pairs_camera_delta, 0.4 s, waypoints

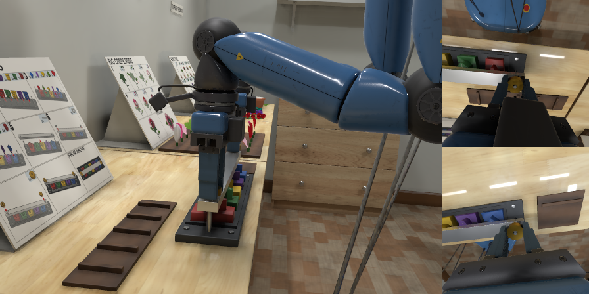R 30 -5 1148, -5 98 19, 8 -18 98, 32. L -15 64 777, -5 98 19, -21 17 -96, 31. Camera 1016, 5 -98 -19

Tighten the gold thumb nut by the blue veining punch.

R: position x=+0 y=-2 z=+0 rotation rx=+0.0 ry=+0.5 rz=+0.1 grip=+15 | L: position x=-1 y=+0 z=+0 grip=+15
